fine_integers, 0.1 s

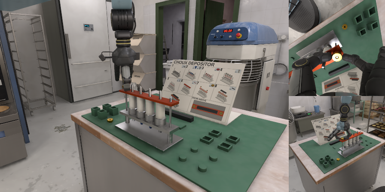R 568 259 1088, 4 4 -100, 69 72 6, 27, tips 0 -26 158, 30 124 157, 0 25 160, -30 124 158. Camera -15 -260 1277, 78 56 -28, 58 -82 -2
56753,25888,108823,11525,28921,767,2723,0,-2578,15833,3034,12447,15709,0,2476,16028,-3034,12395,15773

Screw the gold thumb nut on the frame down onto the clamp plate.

56760,25910,108806,10768,29226,775,2662,0,-2878,15733,3034,12457,15699,0,2376,15928,-3034,12515,15718
